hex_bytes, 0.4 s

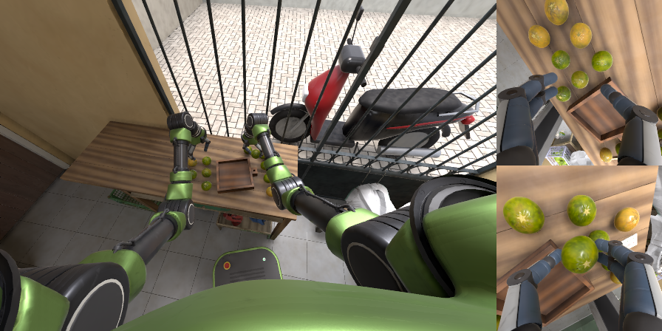R 41 752 558, 29 95 -11, 89 -31 -33, 46, tips 0 -32 145, 12 30 146, -12 32 147. L -253 687 510, -17 98 -11, 66 20 73, 64, tips 0 41 145, 12 -40 147, -12 -40 146. Base. Camera 845, 0 85 53, 100 0 0

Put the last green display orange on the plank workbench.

A88A449177FA77B98DC148008008008008008008008008005D944072A5678EA7D97D1800800800800800800800800800800800800
